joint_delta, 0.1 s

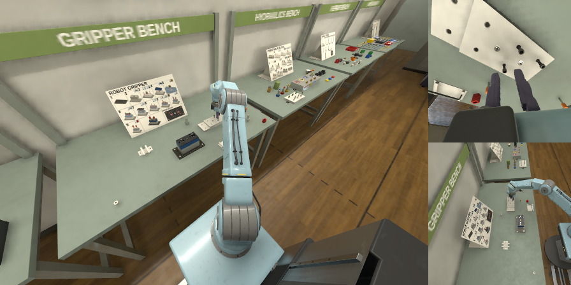R joints 40 60 13 56 -34 78 -95, 619 -384 70, 0 0 -100, 70 -71 0, 24. Torso joints 457. Base. Camera 3 135 664, 54 -42 -73, -62 -78 0

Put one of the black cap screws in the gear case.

R503505500500501494500500
